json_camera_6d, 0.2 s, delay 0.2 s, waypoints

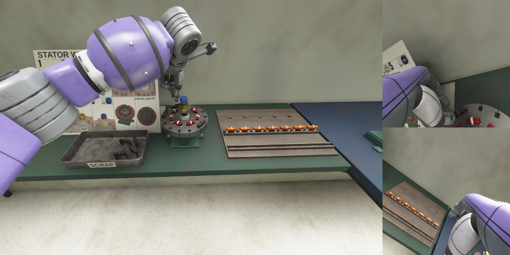R 419 -84 202, 0 75 66, -4 -66 75, 72, tips 15 -12 123, 15 106 124, 6 43 74, -10 40 66. L -58 -111 507, 0 76 65, 47 57 -67, 6, tips 15 -32 124, 15 -62 126, 6 -43 75, -10 -40 66. Base. Head -3 41. Camera 385, 0 -75 -66
{"right": {"position": [0.419, -0.084, 0.202], "rotation": [-0.999, 0.031, -0.031, -0.044, -0.656, 0.754], "gripper": 0.072, "thumb": [0.015, -0.012, 0.123], "index": [0.015, 0.106, 0.124], "middle": [0.006, 0.043, 0.074], "ring": [-0.010, 0.040, 0.066]}, "left": {"position": [-0.058, -0.111, 0.507], "rotation": [0.884, -0.304, 0.356, 0.468, 0.573, -0.673], "gripper": 0.006, "thumb": [0.015, -0.032, 0.124], "index": [0.015, -0.062, 0.126], "middle": [0.006, -0.043, 0.075], "ring": [-0.010, -0.040, 0.066]}, "base": [0.000, 0.000, 0.000], "head": [-0.044, 0.716]}

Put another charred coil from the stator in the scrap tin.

{"right": {"position": [0.418, -0.084, 0.202], "rotation": [-0.999, 0.030, -0.032, -0.044, -0.656, 0.753], "gripper": 0.071, "thumb": [0.015, -0.012, 0.123], "index": [0.016, 0.106, 0.124], "middle": [0.006, 0.043, 0.074], "ring": [-0.010, 0.040, 0.066]}, "left": {"position": [-0.057, -0.106, 0.516], "rotation": [0.885, -0.307, 0.350, 0.466, 0.580, -0.669], "gripper": 0.006, "thumb": [0.015, -0.032, 0.124], "index": [0.016, -0.062, 0.126], "middle": [0.006, -0.043, 0.074], "ring": [-0.010, -0.040, 0.065]}, "base": [0.000, 0.000, 0.000], "head": [-0.045, 0.716]}
